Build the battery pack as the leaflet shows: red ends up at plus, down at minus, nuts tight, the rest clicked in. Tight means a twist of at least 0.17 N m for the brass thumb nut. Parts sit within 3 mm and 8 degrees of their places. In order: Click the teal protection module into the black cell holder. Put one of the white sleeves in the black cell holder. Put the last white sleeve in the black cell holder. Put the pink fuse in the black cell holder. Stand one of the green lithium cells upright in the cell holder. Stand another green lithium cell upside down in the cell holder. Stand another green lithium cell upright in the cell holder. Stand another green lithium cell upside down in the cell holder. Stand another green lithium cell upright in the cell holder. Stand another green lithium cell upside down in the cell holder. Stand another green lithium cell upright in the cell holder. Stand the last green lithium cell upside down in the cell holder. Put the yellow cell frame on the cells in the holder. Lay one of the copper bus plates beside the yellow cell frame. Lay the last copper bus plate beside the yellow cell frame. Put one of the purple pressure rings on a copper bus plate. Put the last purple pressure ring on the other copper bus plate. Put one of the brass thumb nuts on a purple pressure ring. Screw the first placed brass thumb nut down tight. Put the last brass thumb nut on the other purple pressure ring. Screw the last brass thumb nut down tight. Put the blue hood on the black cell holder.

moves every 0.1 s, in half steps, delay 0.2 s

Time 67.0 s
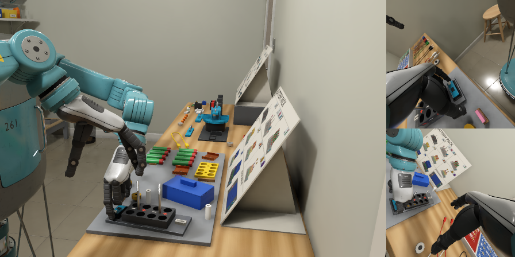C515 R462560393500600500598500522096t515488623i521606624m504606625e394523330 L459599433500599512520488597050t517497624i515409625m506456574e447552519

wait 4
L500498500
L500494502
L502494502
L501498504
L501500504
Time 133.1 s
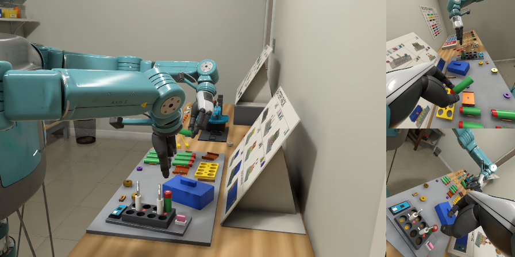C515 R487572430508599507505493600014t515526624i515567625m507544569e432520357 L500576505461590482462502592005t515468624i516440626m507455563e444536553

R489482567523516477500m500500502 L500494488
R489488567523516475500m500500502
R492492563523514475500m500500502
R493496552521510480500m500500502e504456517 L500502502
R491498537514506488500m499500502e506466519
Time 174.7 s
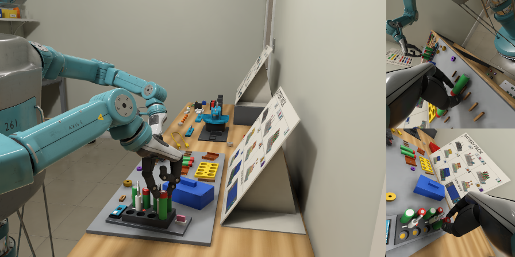C515 R486583419502600499588499547005t515531624i516559625m507544563e422547349 L476602520534594496513500599013t515473624i515433625m506456574e410543587

Lt500495499i500505499m500500499
Lt501490498i501510498m500500497
Lt501488497i502512497
Li502510497m500500497
Lt500491498m500500497
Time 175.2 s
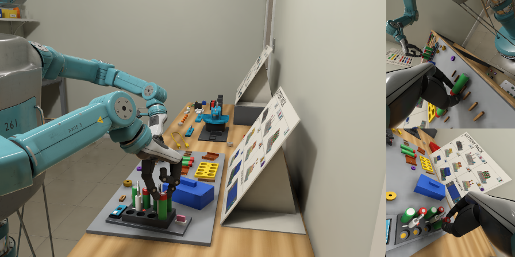C515 R486585419502600499588499547005t516532624i516559625m507545562e422547349 L476602520534594496513500599007t515469623i515437625m506456573e410543587

Lt501492498m500500497
Li501509498m500500497
Lt501491498m500500497
Lm500500497
L500502500t501490497i501510497m500500497
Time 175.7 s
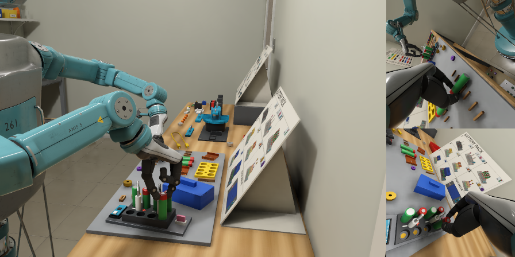C515 R486585419502600499588499547005t516532624i516559625m507545562e422547349 L477602520534594496512500599005t515467623i516439624m507456568e410543587

R500502500
R500512500 Lt501489497m500499498
R500522500
R500518500
Rt501509498i501491497
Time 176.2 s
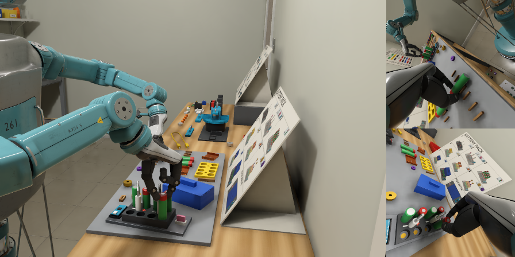C515 R486585419502600499588499547005t516532624i516559625m507545562e421548349 L476602521534594496513500599005t515467623i516439625m507456564e410543587

R502500500t500503499i500497499
Rt500499500i500501500
R500498500t500499500i500501500
R500496500t500498500i500502500
Rt500498500i500502500
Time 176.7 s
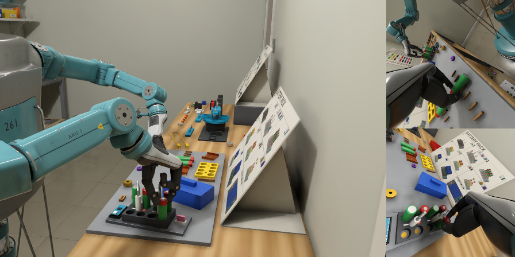C515 R486588419502600499588499547007t516531624i516560625m507545562e421549349 L476602521534594496513500599005t515467623i516439625m507455563e410543587

R500496500
R498480504498496500500t500497500i500505500m500500502
R495462509496492498500t500498500
R490456519493482493500m500498507
R487464527489472491500i499502500m500498508
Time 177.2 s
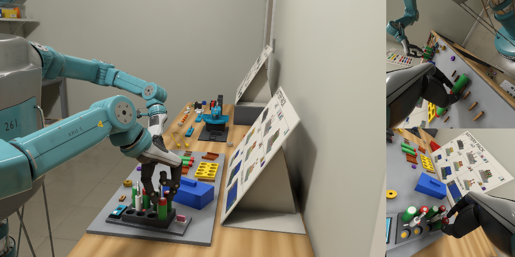C515 R486586419502600499588499548012t516528624i516564625m507545563e422548349 L476602521534594496513500599005t515467623i516439625m507455563e410543587

R484470532487466488500m500499508
R482474534487466488500t500499501
R482476532487466488500
R482480532487466490500m500500502e515480510 L500500500
R482480532487466490500 L500488500
